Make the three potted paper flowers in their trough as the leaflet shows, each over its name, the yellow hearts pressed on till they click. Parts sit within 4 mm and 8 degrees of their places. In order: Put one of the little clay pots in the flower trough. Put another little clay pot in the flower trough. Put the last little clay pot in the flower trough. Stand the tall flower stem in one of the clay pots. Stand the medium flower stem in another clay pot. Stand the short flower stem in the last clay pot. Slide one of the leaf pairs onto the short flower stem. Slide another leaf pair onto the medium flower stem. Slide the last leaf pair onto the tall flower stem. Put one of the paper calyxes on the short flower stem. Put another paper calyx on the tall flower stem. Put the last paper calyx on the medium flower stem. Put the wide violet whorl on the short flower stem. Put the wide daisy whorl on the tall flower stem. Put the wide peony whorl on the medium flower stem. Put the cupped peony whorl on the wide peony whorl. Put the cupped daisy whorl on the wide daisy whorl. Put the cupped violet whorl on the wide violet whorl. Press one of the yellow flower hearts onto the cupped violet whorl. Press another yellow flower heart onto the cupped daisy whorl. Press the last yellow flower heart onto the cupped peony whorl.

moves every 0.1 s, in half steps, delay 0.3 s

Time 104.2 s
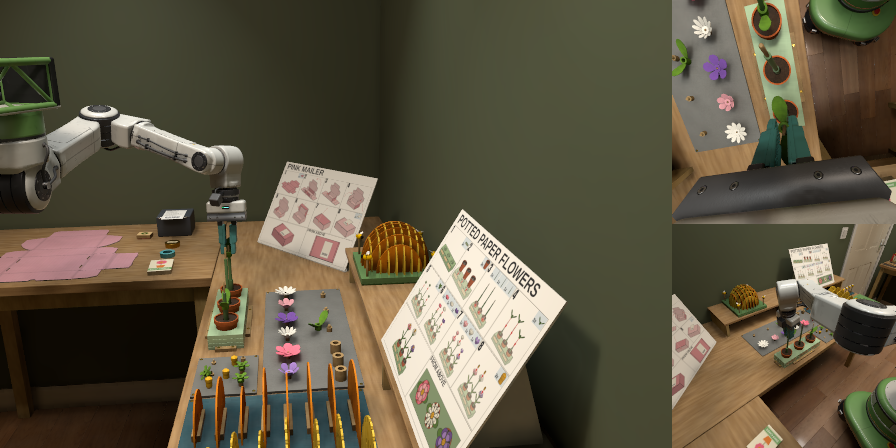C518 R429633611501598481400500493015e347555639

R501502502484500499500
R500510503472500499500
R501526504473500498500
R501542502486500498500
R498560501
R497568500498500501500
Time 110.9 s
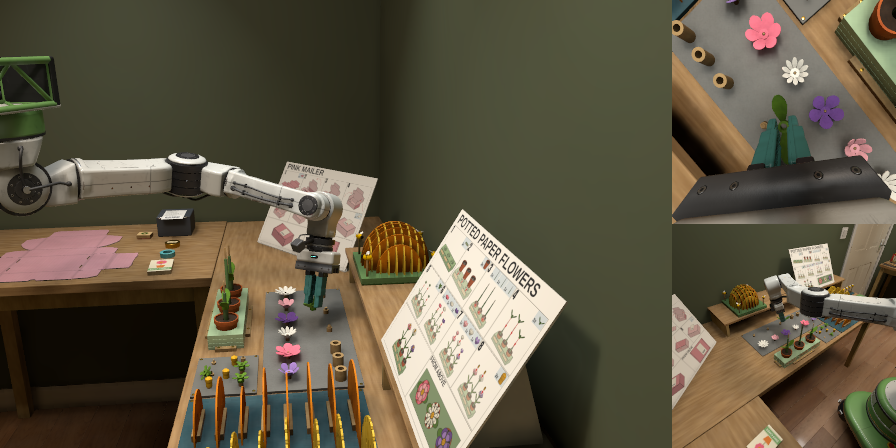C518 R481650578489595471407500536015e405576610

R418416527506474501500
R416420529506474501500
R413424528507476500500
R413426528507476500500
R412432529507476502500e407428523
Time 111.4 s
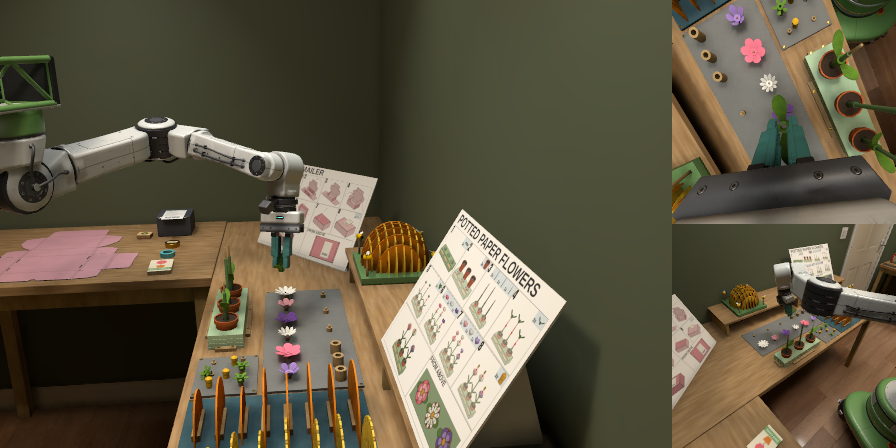C518 R461628584497597476401500513015e383557627

R413446528507476502500
R433476521504482502500
R458504514503488500500
R483514508
R494510502
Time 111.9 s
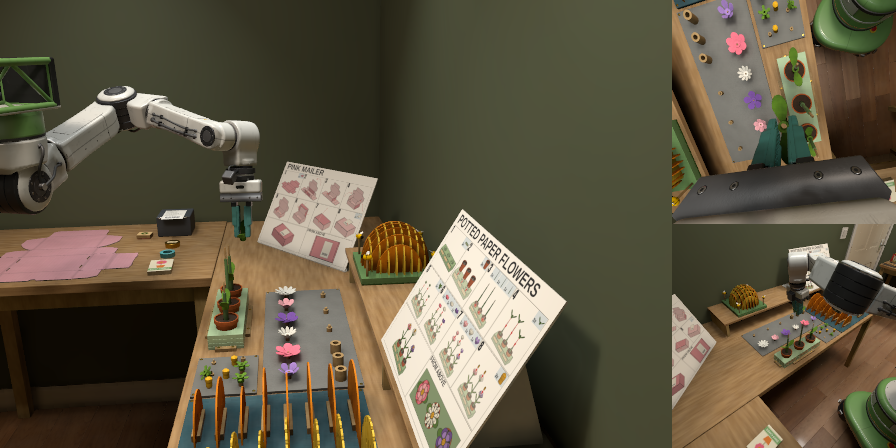C518 R440614590501598481400500494015e363543632

hold
hold
hold
R480506493
R459516486500502500500e473518513
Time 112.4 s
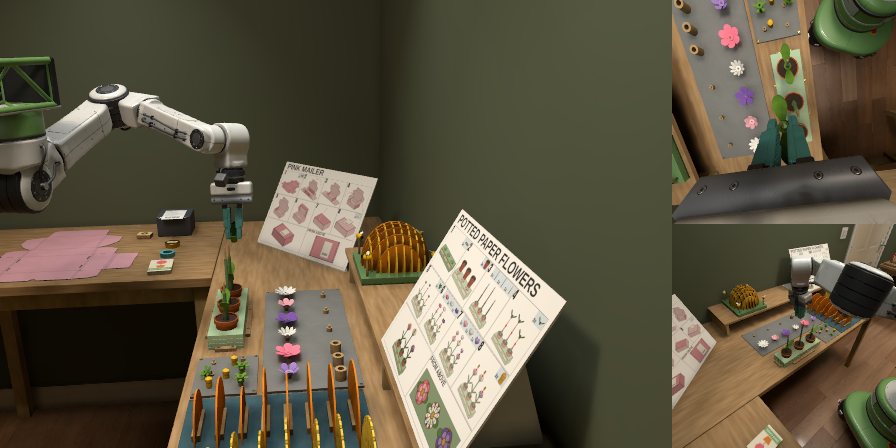C518 R437616591502598482400500491015e358542633

R466532488e482544519
R487544493e501550514
R499546496e510536507
R500540497
R500524500
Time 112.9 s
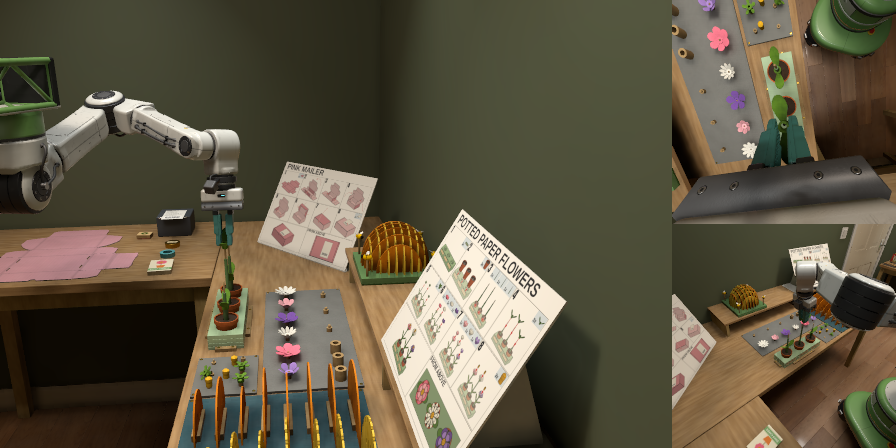C518 R431621589501598482400500492015e354546635

hold
hold
R500498500
hold
R500500500492500499500
R500506503477500500500
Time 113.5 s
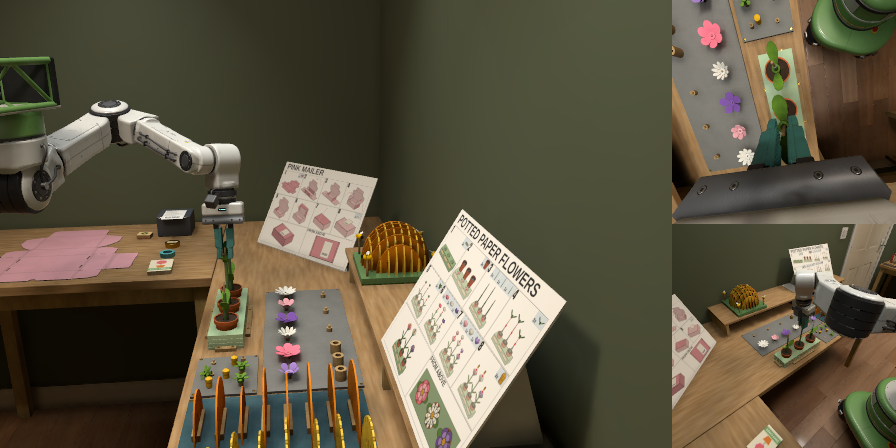C518 R431628589501598482400500492015e355551637

R500518503472500499500
R500534503479500499500
R498552501
R501566502
R500570500500500500500
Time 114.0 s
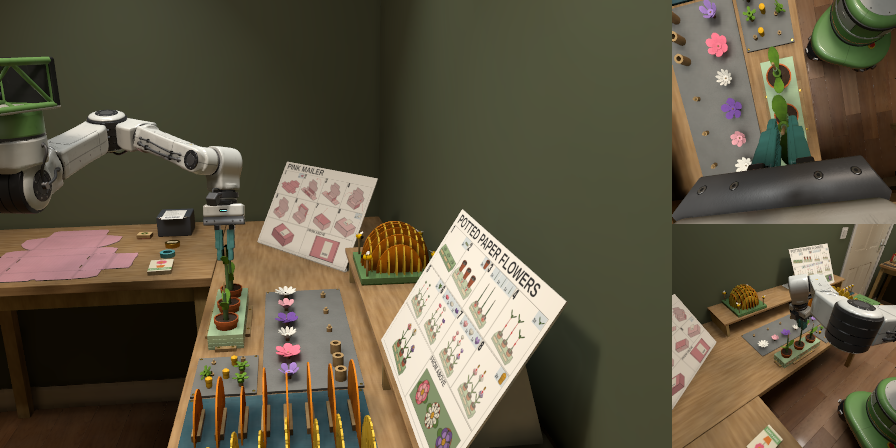C518 R431630589502595468400500492015e352557639

R500568500
R500552500
R500528500
R500508500500500500511
hold
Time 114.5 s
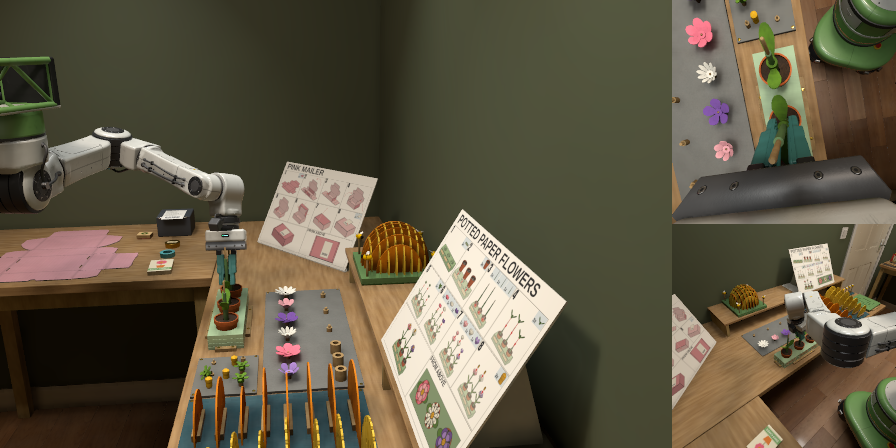C518 R431647589502594466400500492015e352569640

hold
hold
hold
hold
hold
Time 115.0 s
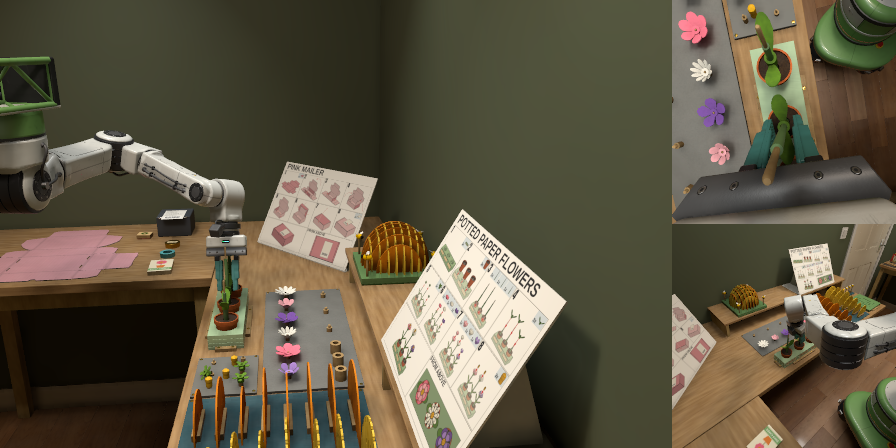C518 R431649589502594466400500492026e353571640

hold
R500474500
R500444500502500499519
R499416498504502499500
R499400496506506501500
R502390489508508501500
R505388481508508501500
R509394463508508501500
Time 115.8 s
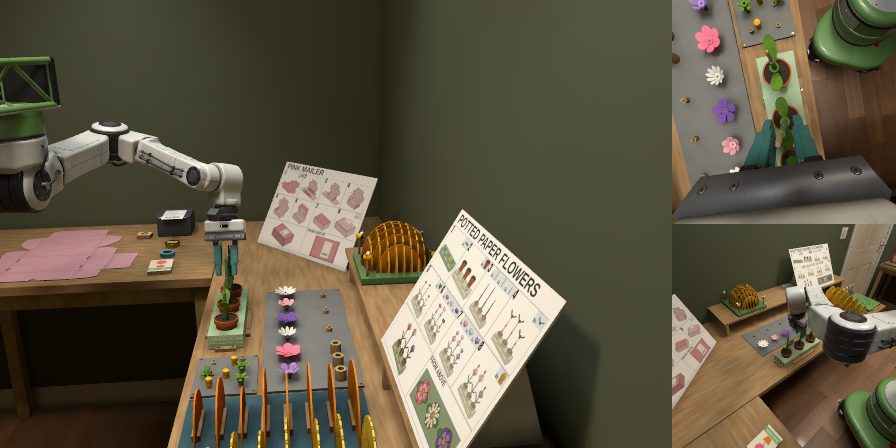C518 R431637589503595468400500493026e352565640

R512408443508508501500
R515440418510510500500
R520476401510508500500
R523512395509508498500
R521536396507508500500
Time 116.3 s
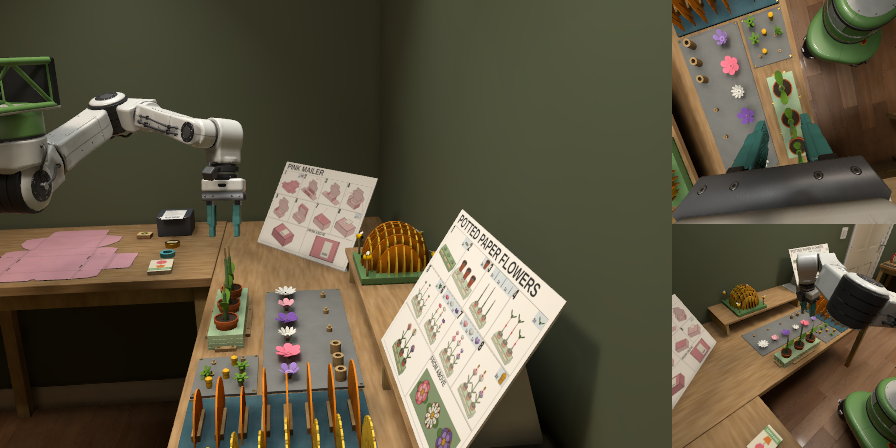C518 R434610580500597476400500500045e357547635

R520552401509508498500
R520562407509508498500
R518568411509508498500
R519572413509508498500
R519576415509508498500
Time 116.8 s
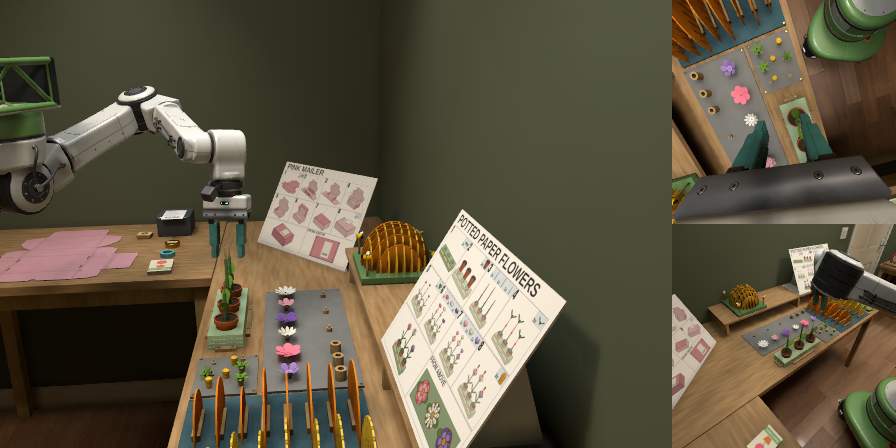C518 R440617554499599484400500508045e379542625

R517580419509508498500
R516582422508508497500e573540427
R516582422508508497500
R517586427509508496500
R515586433510508497500
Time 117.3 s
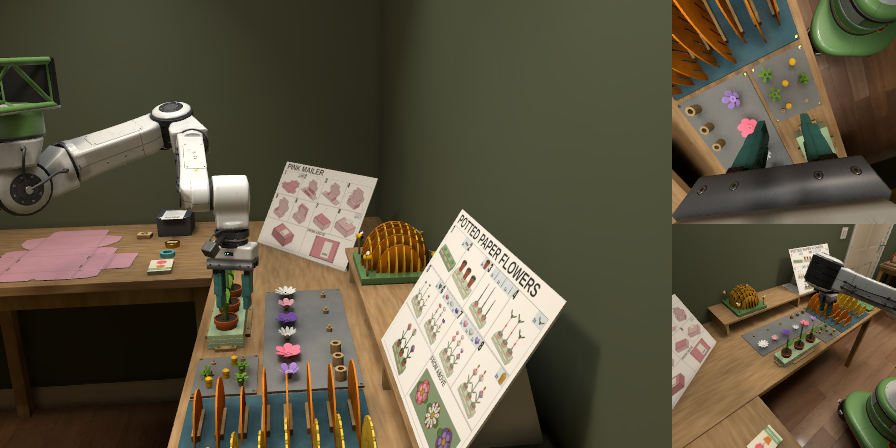C518 R445637532498600492401499515045e402551609

R511578452508506497500
R507562470503504498500
R503536488502502499500
hold
hold
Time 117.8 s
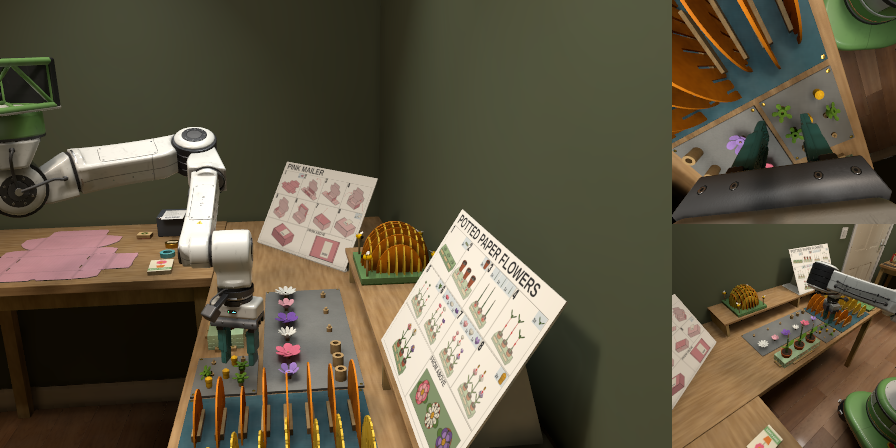C518 R449658516500600500402500521045e418564590

hold
R500516500
R500530500500500500487
R500526500
R500510500
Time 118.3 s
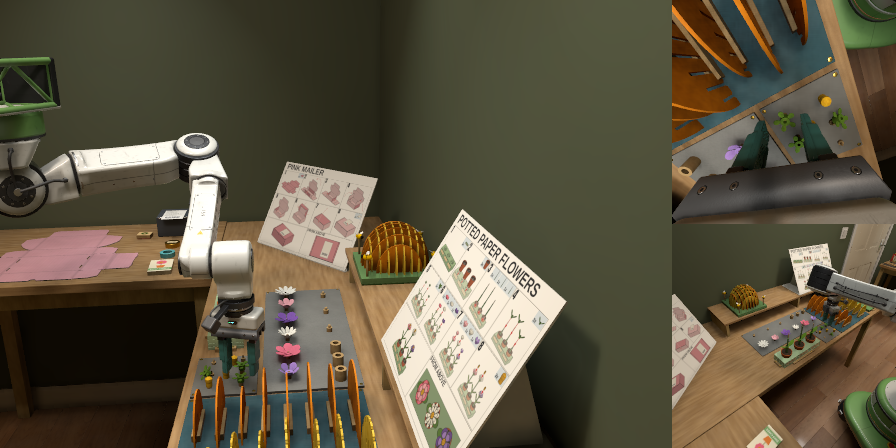C518 R450662515500600500402500522045e420568587

hold
hold
hold
hold
hold
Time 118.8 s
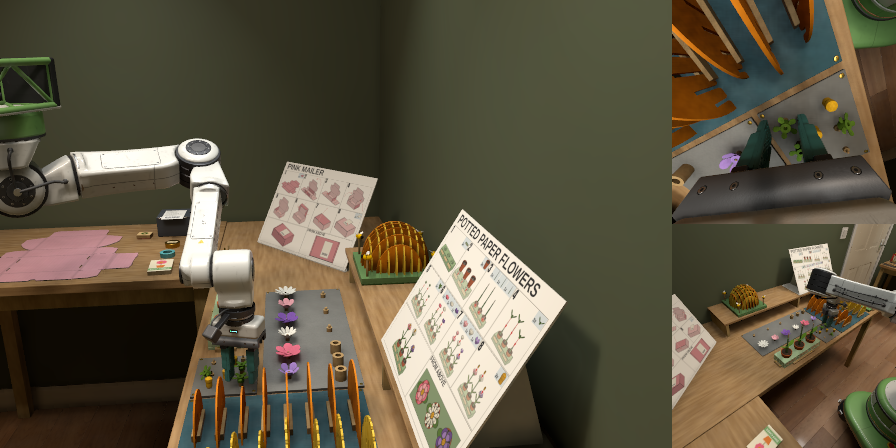C518 R450666515500600500402500522034e420570587

hold
hold
R500500500500500500497
R500500500500500500497
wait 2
R500498500500500500496
R500498500500500500490
hold
R500500500
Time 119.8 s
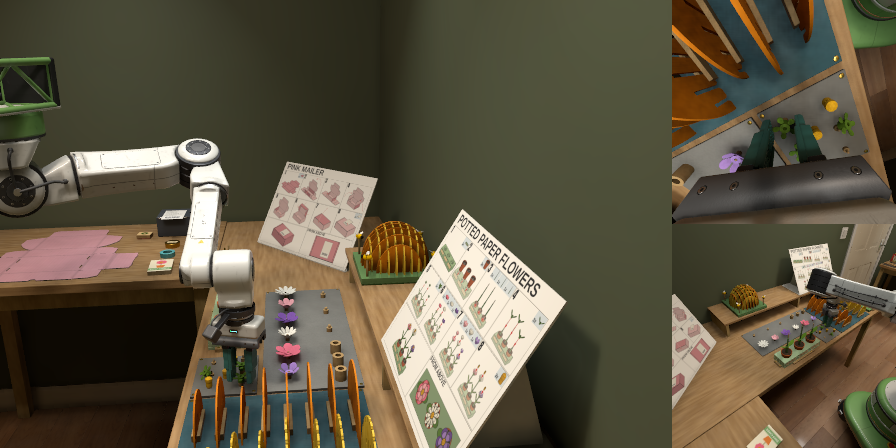C518 R450666515500600500402500522030e420570587

R500500500500500500503
hold
hold
hold
hold
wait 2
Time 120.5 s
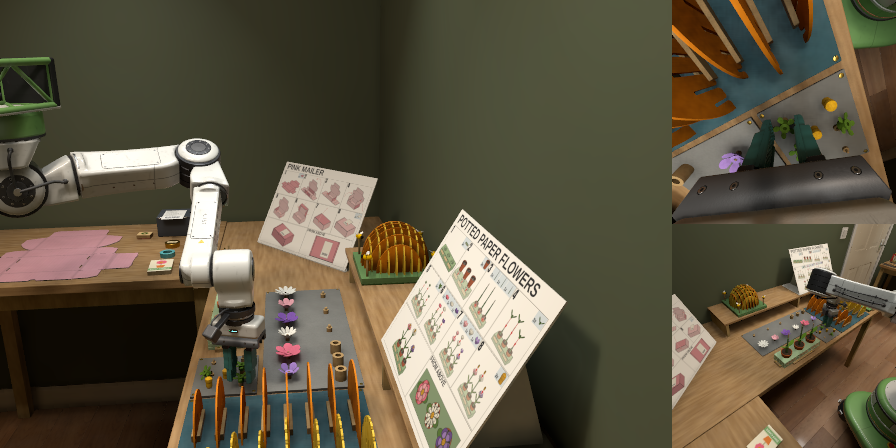C518 R450666515500600500402500522030e420570587

R500498500500500500497
R500498500500500500509
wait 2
R500482500
R498462501500500500490
R497436515
R493422533500500500509
R487416555
R483424571
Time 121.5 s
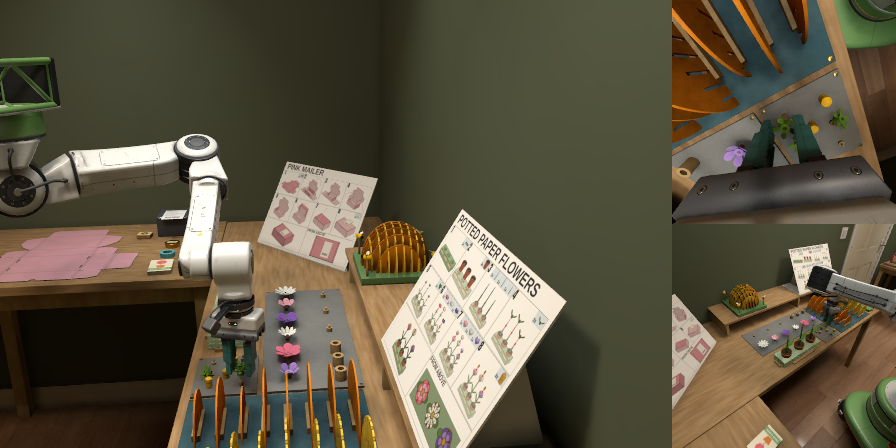C518 R449661515500600500402500522030e419568588

R482432582
R480438586
R478442590
R478446593
R477450595e422476569
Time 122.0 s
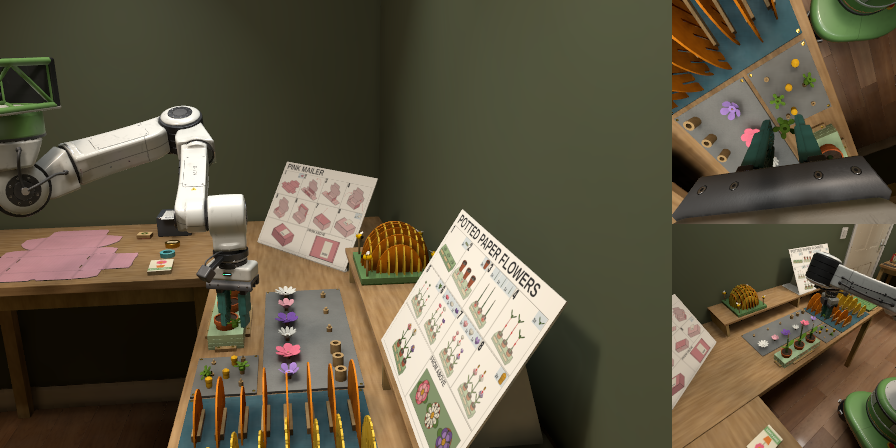C518 R445641532500600500402500522031e409553601

R477454595e421498571
R478464597
R479476591
R484500568
R490518540
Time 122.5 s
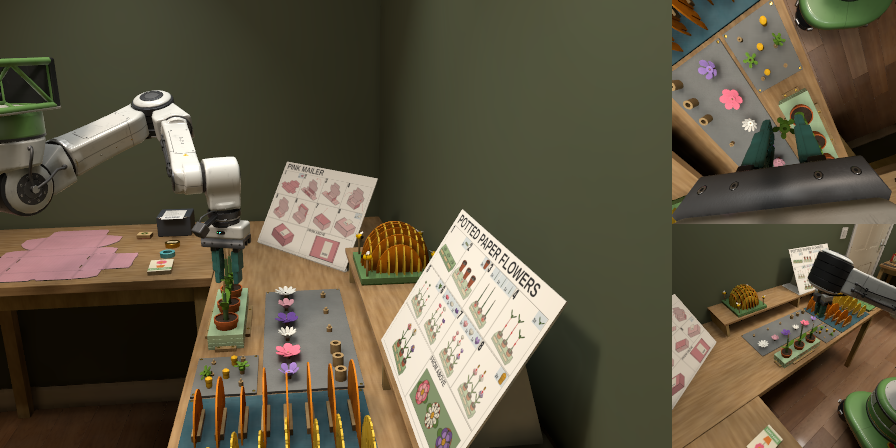C518 R439628556500600500402500522030e389545619

R496522518
R499512506
R500504500
hold
hold
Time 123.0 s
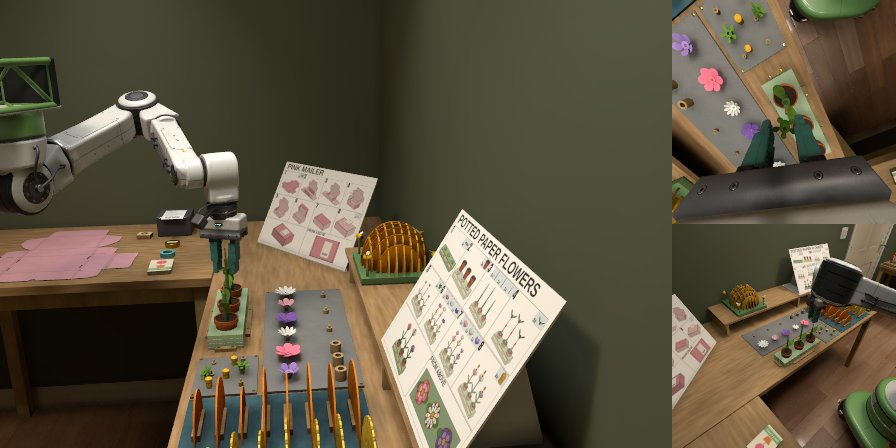C518 R435629569500600500402500522030e377546627

R494504492
R489506486500502500500
R492510489
R496514495
R499516498
R500514500
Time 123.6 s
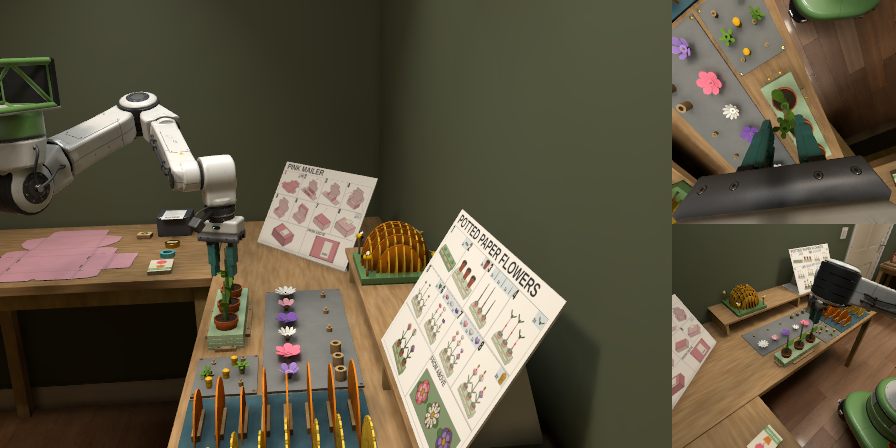C518 R434631567500600500403500523030e378547627

R500508500
R500504500
hold
hold
hold
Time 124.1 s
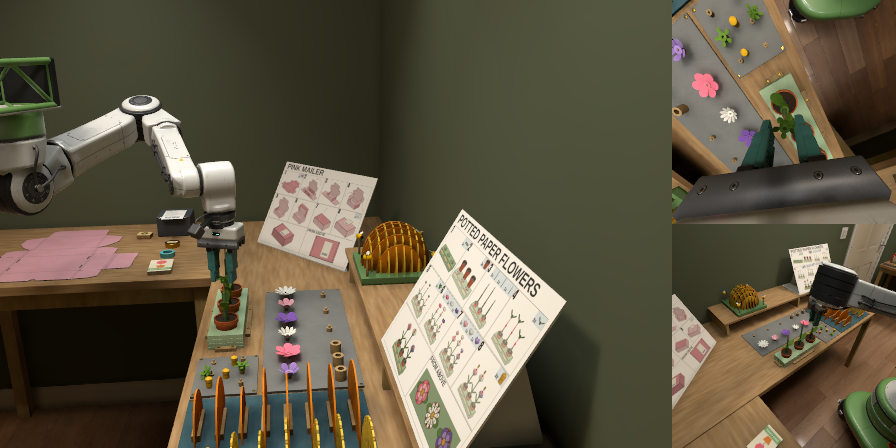C518 R434634567500600500403500523030e378548627

R500522500
R500540500
R500534500
R500514500500500500511
hold
hold
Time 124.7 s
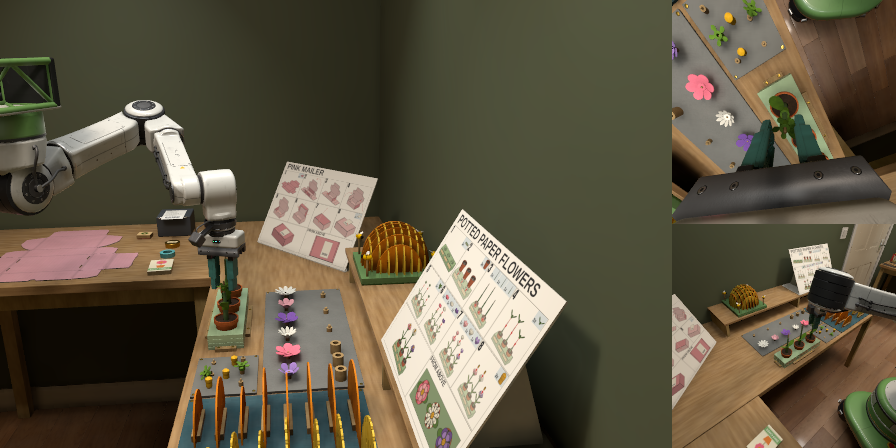C518 R434639567500600500403500523030e379551627

hold
hold
hold
hold
hold
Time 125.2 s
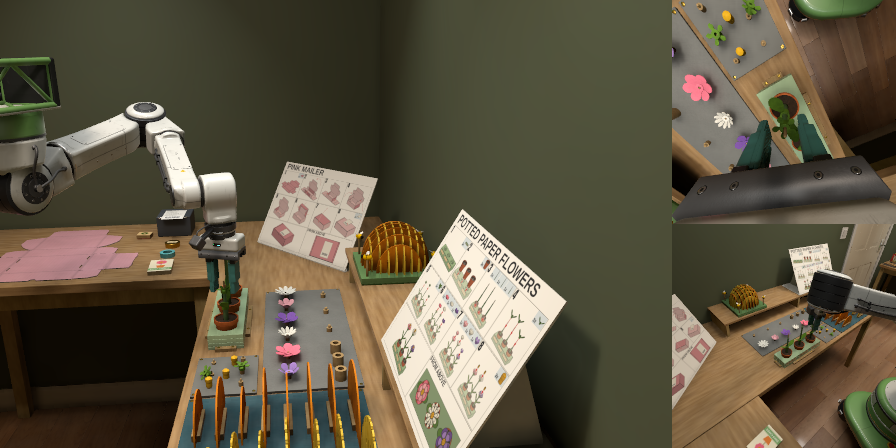C518 R434640567500600500403500523041e380553627

R500482500
R500462497
R503440488500510500500
R508432474500520500500
R517450447500524500500
R525482421500526500500
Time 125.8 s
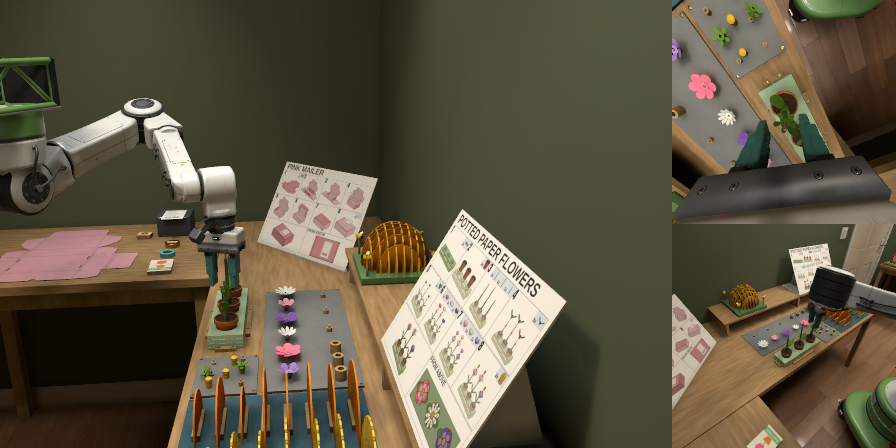C518 R434635567500600500403500523041e379550627

R528516408498528501500
R528536411500528500500
R527552417500526500500
R525560421500528500500
R521568429500528500500
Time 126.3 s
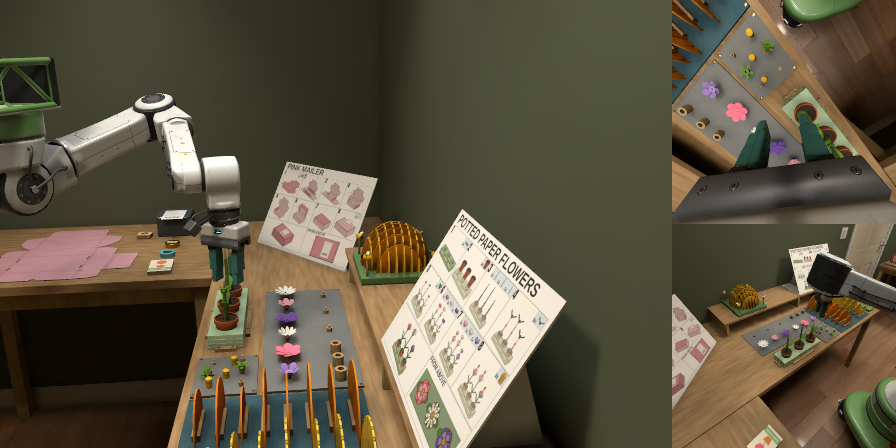C518 R441630548500600500412500547041e394549616

R519576435499528498500
R516584448499526498500
R512586460499526498500
R507576477500520500500
R503558490500514500500
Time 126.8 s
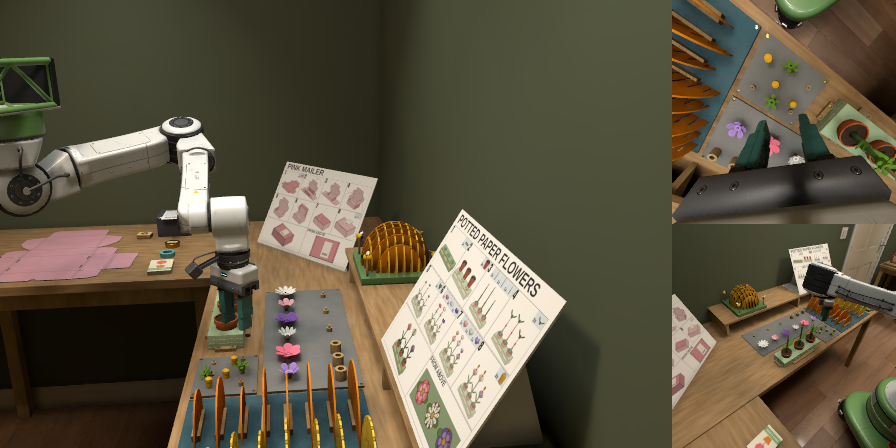C518 R446647531500600500424500565041e408559605

R502532499
R500510500499504498500
hold
R500498500
hold
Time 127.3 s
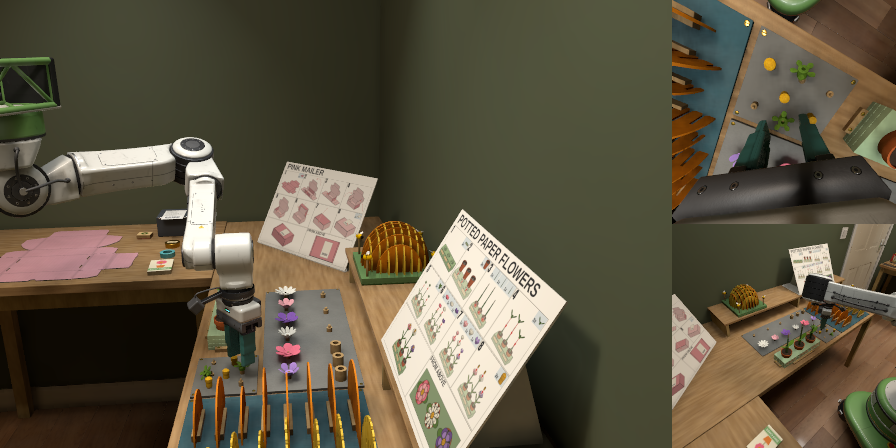C518 R448661527500600500434500575041e413571599

R500508500
R500524500
R500528500500498500491
R500516500
hold
R499500498
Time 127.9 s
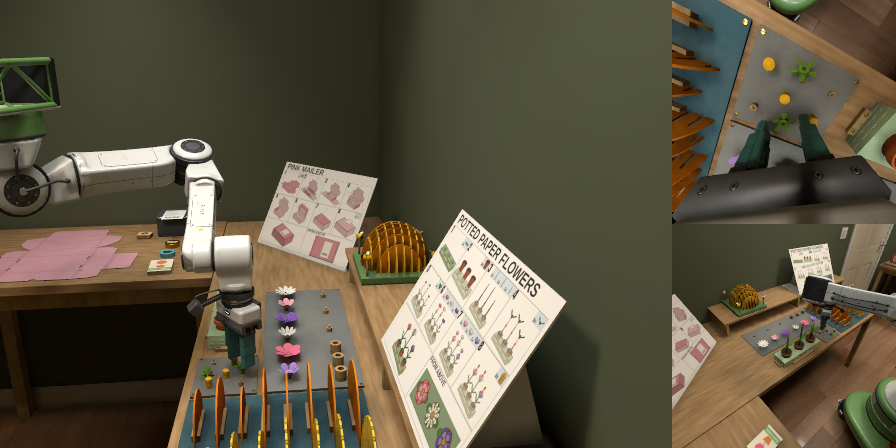C518 R448664527500600500434500576041e413573599

hold
hold
hold
hold
hold
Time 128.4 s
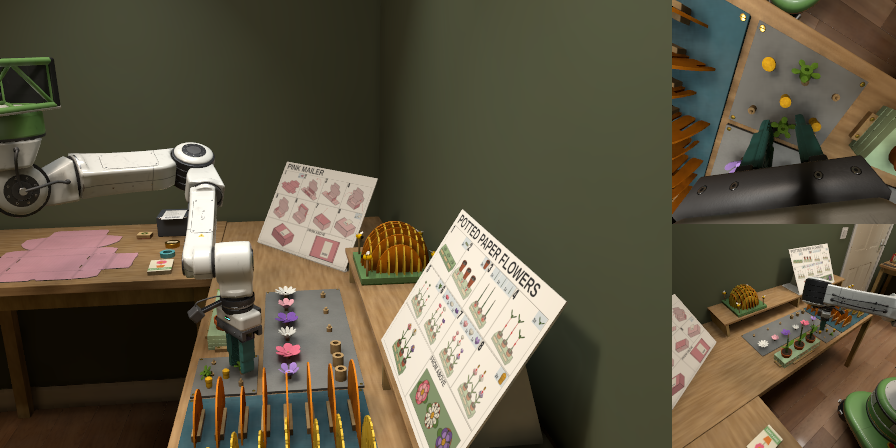C518 R448666527500600500434500575032e413574599

R500500500500500500497
R500500500500500500497
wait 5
R500482500
R500460503
R496434518
R492418536
R490412556
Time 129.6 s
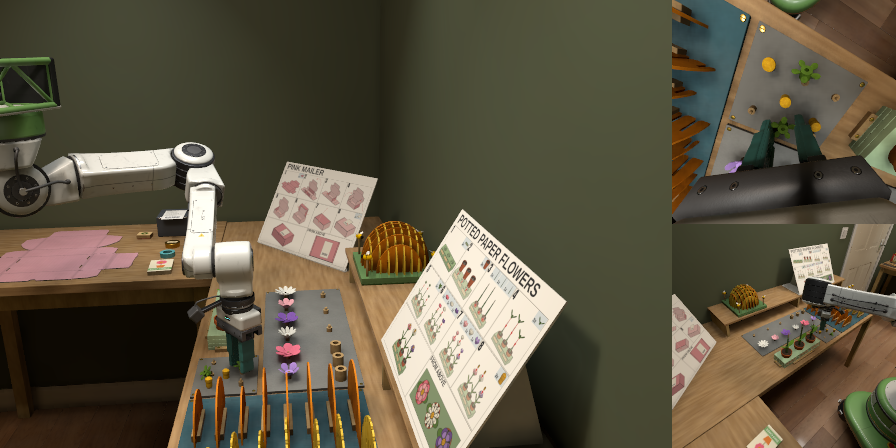C518 R448665527500600500434500575030e413573599

R485416569
R483424581
R483428583
R484432588
R481434590
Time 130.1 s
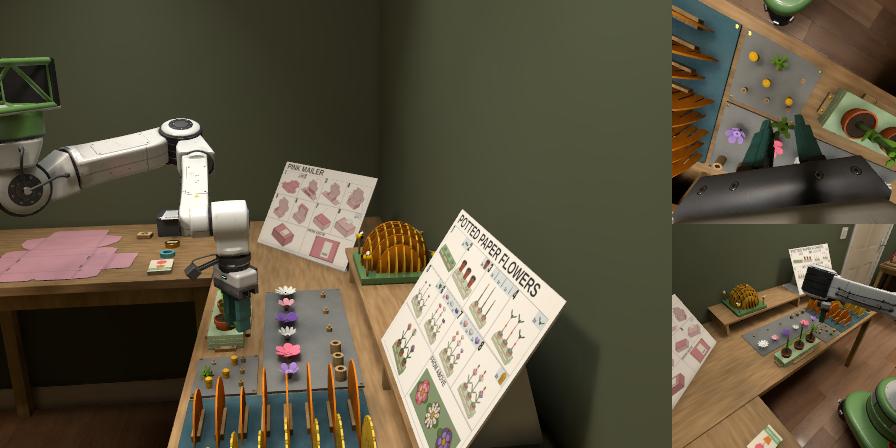C518 R446645538501600500434501575030e405559609

R482438592
R482440592
R482442595e418482545
R480446596e418502545
R480454596e422506539
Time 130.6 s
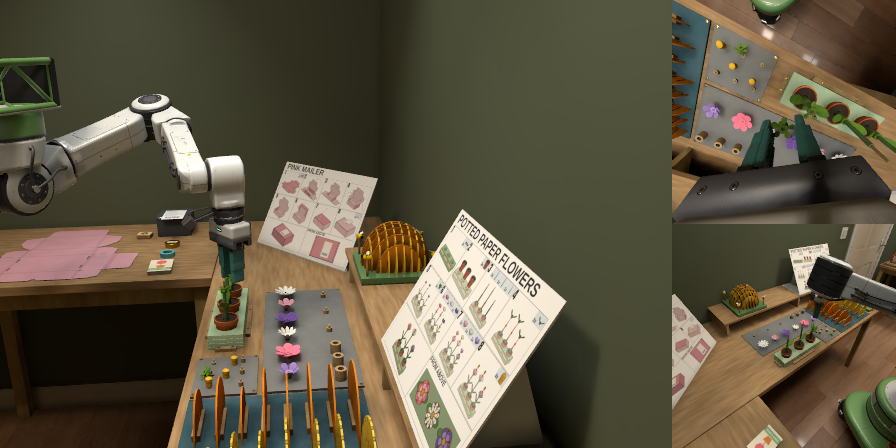C518 R440627560501600500434501575030e385546623

R480464593e429498529
R485488569e449498519
R492512542
R498518517
R500512507
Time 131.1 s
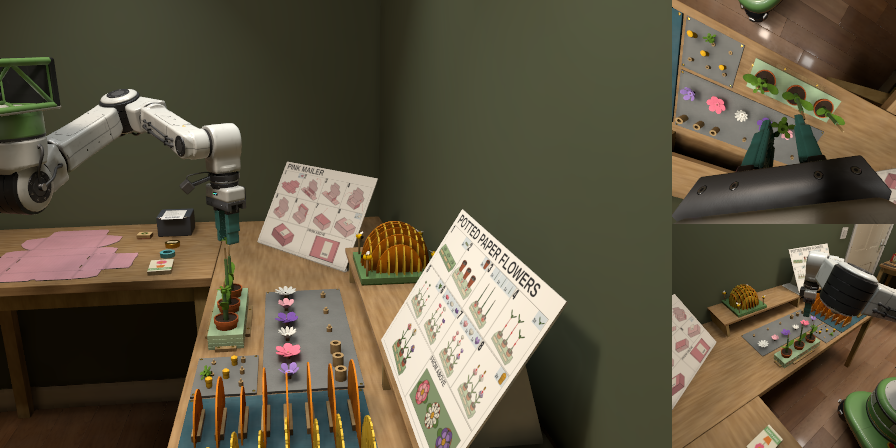C518 R435614585500600500434500575030e363544632

hold
hold
hold
R492502496
R485506494
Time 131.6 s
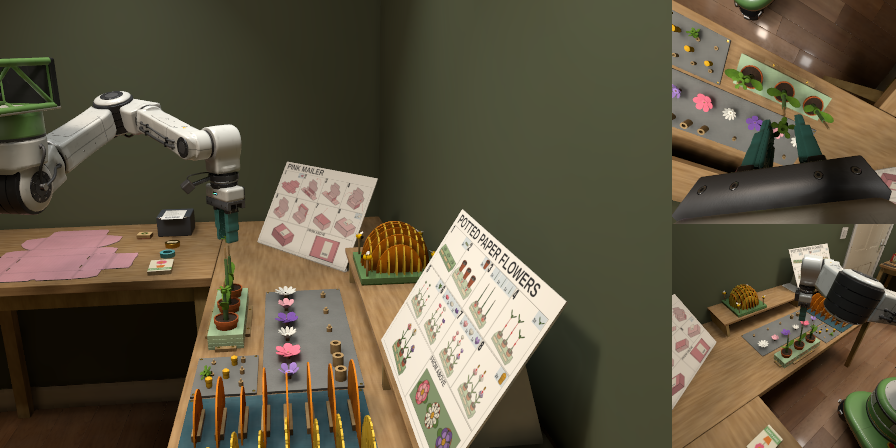C518 R433617591500600500434500575030e360546634

R486510495
R494514499
R500516500
R500514500
R499508498
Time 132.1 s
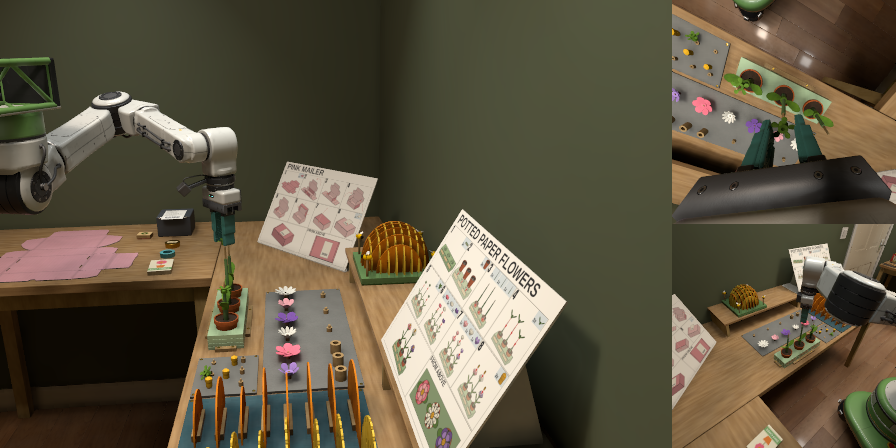C518 R431619590500600500434500575030e359546634

hold
R500500500
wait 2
R500522500
R500540500
R499534498
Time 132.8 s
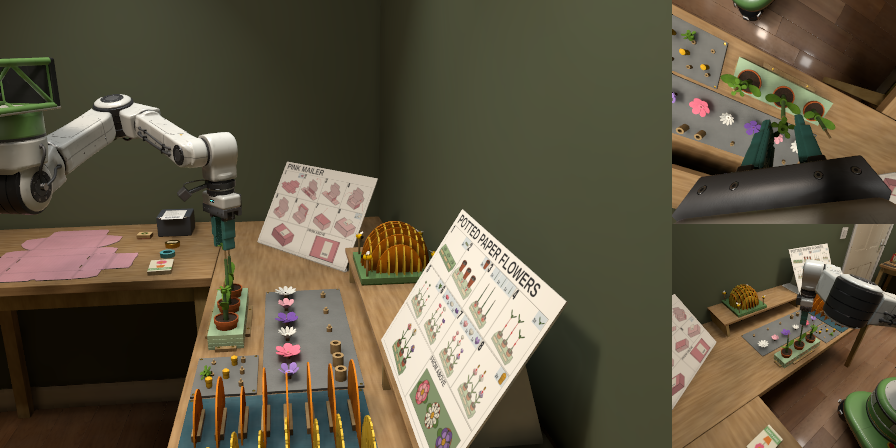C518 R431621590500600500434500575030e359548635

R499514498500500500511
hold
hold
hold
hold
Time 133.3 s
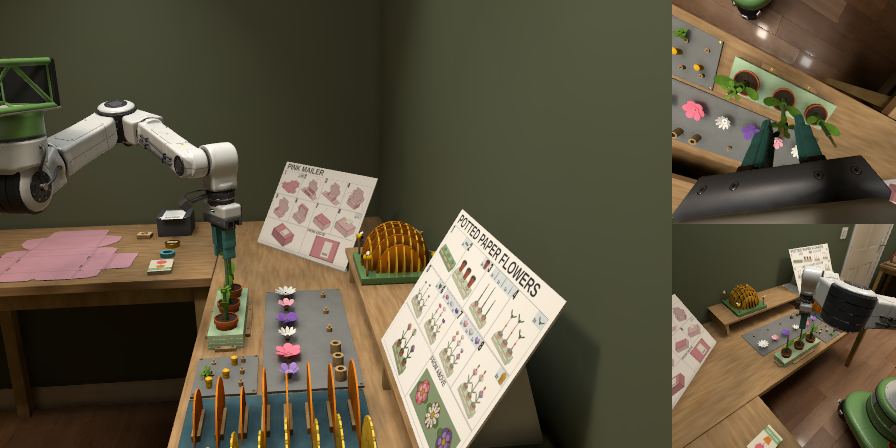C518 R431627590500600500434500575030e360551635

hold
hold
hold
R500482500
R503462498
R507436487502504496500
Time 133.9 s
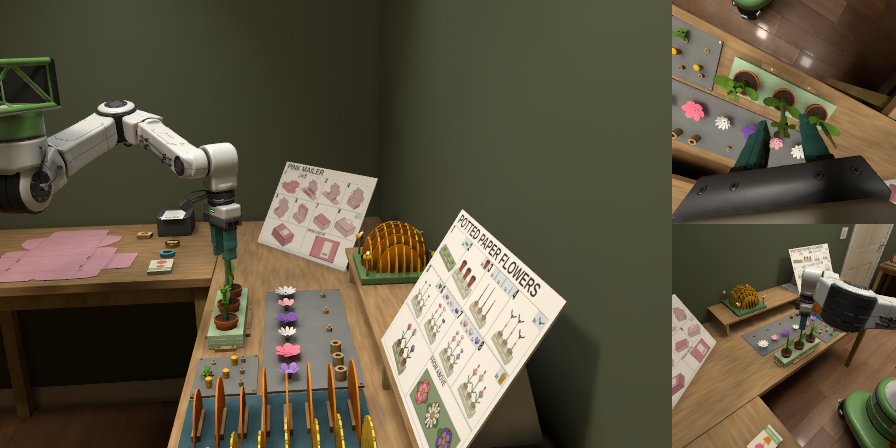C518 R431627590500600500434500575041e360551635

R515424471505506494500
R525442441508508491500
R531476416508508491500
R528510401507508490500
R521532399507506490500
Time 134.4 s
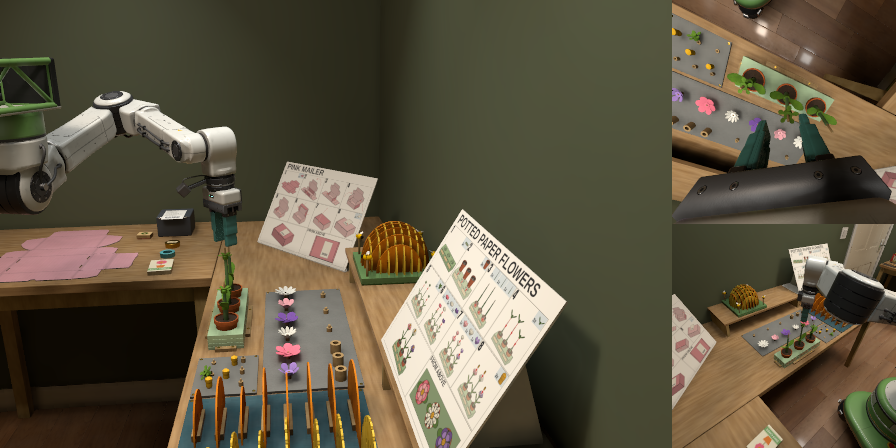C518 R433616587503600502436500576041e360545633

R512546400507506490500
R506554405506508488500
R496560410506508488500
R491562412507508490500
R485564414507508490500
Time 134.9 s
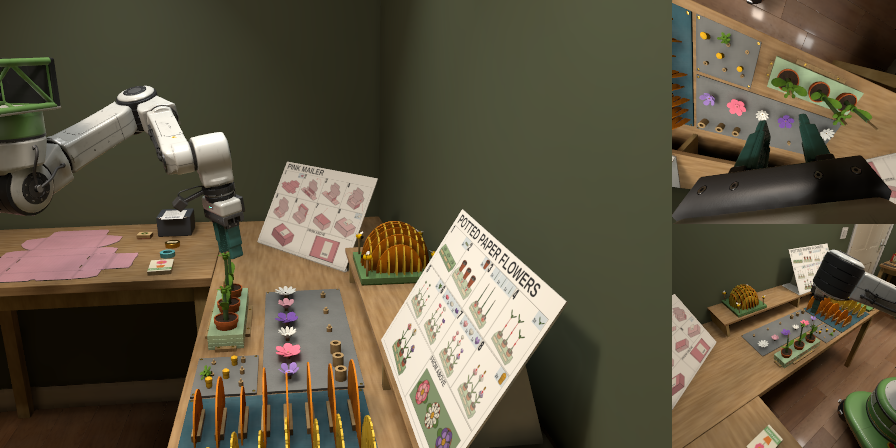C518 R440620561512599510441500581041e385544622

R480568417507508487500
R475572421506508488500
R471574426506508488500
R469578433506508488500
R468580441506506488500
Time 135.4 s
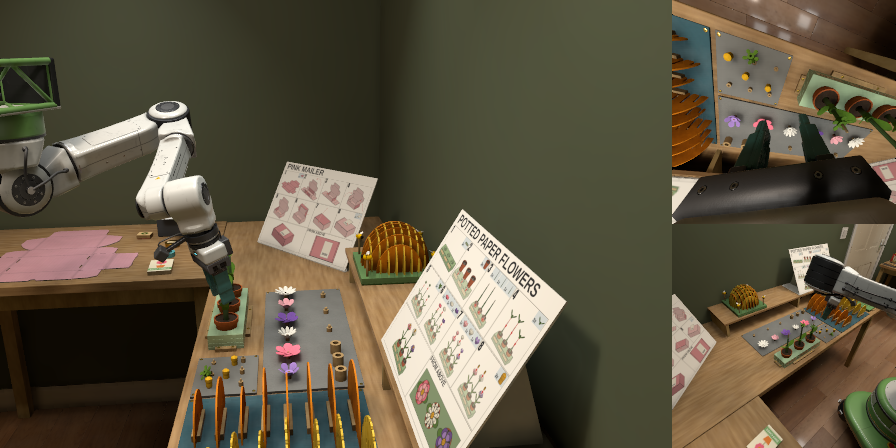C518 R438635540522596515446500584041e401552610

R475572461504506492500
R485558481502504493500
R495534494
hold
R500500500
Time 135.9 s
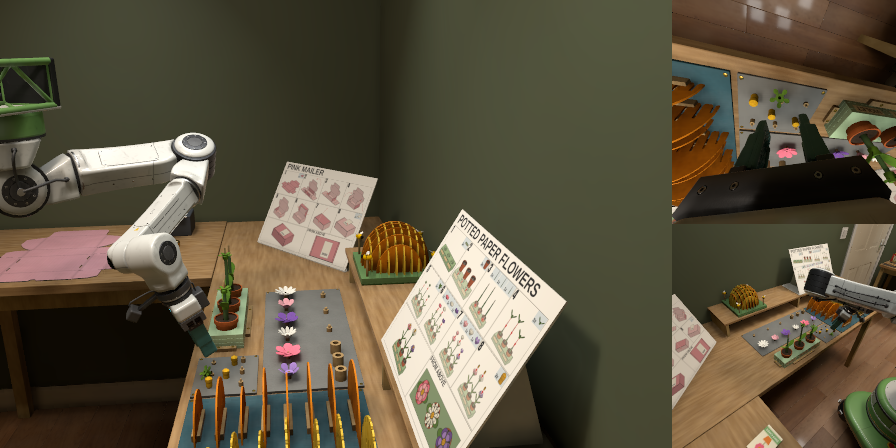C518 R431655524532593518452500587041e416570594

hold
hold
R500530500
R500556500500502500491
R500548500
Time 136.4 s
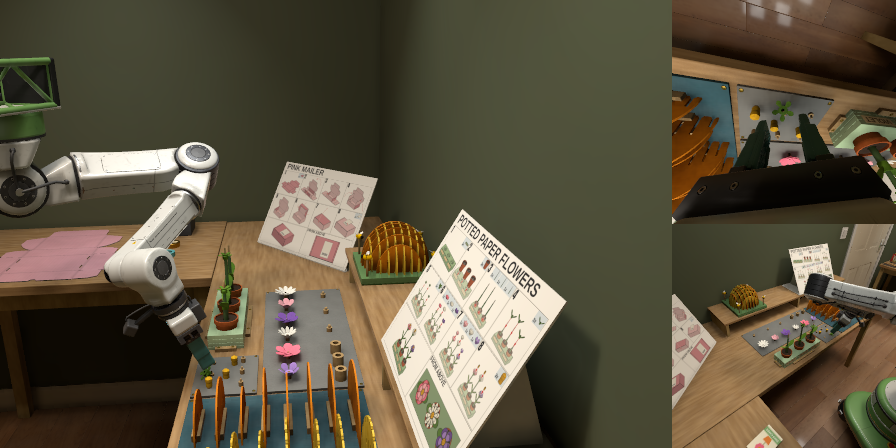C518 R430659523534592518452500588041e417573592

R500518500500500500500
hold
hold
hold
hold
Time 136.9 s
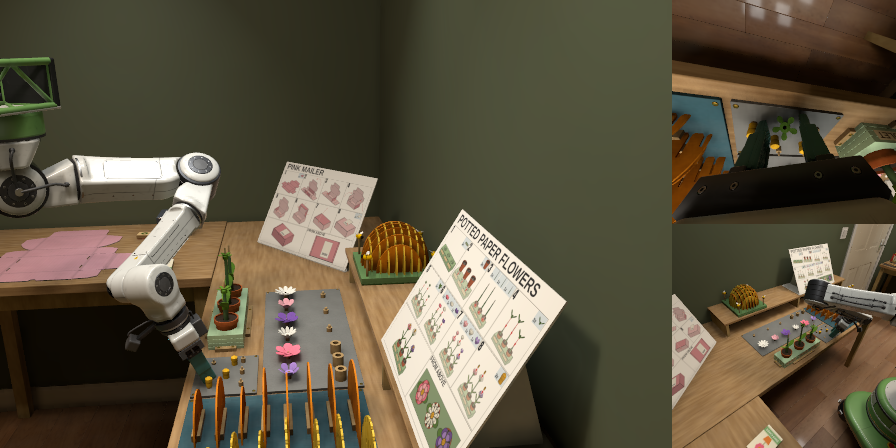C518 R430667523534592518453500588037e418579591

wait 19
R500500500500500500497
hold
hold
hold
hold
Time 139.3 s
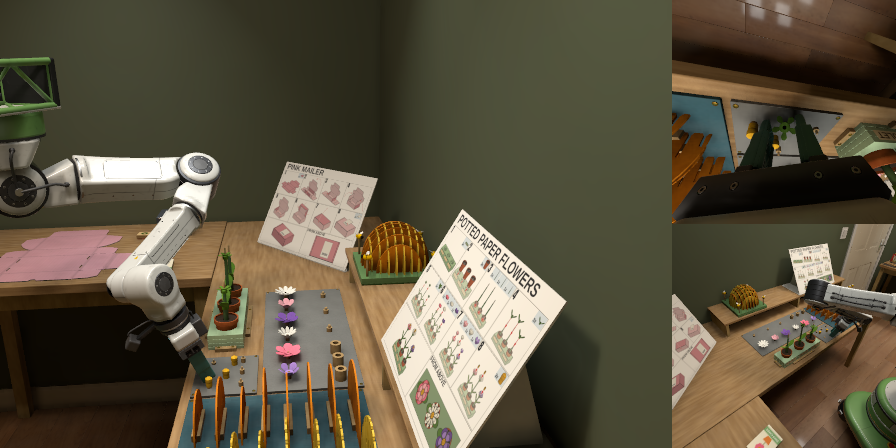C518 R430667523534592518452500588032e418579591

hold
R500498500500500500496
R500498500500500500509
hold
R500500500
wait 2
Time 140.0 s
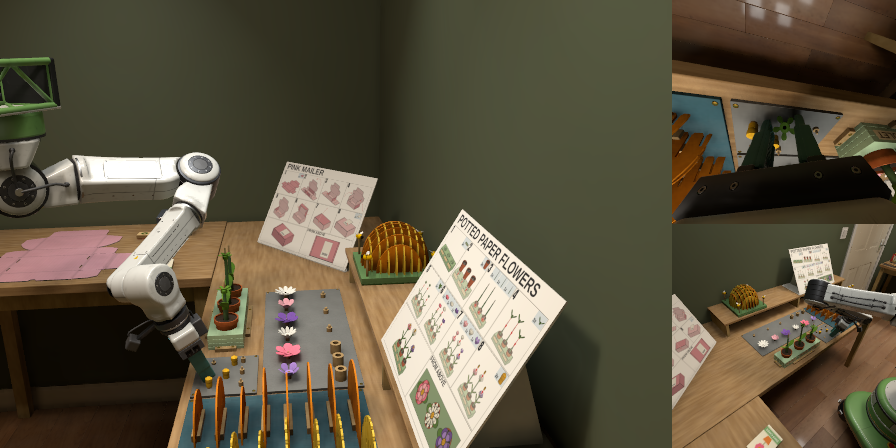C518 R430667523534592518452500588030e418579591

R500482500
R501460502498498501500
R504432509496492508500
R507414522493486513500
R515408539491482517500
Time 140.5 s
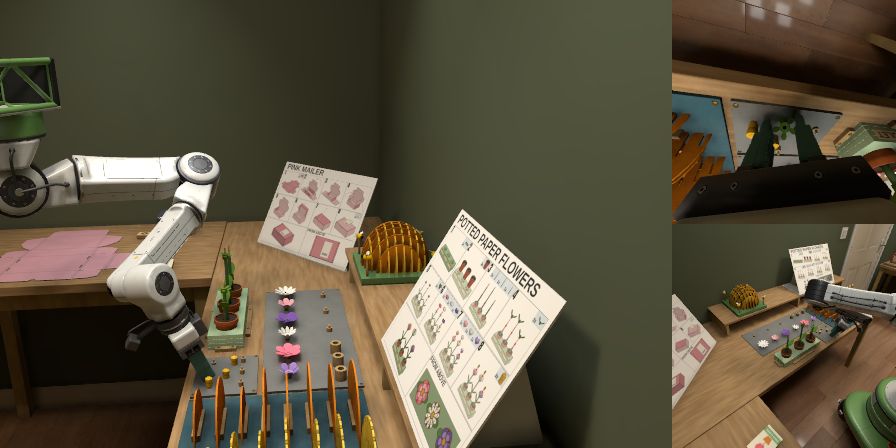C518 R430666523534592518452500588031e418578591

R521412557487480520500
R526420571486478518500
R525428579486478518500
R524436585486478518500
R524440590485480517500
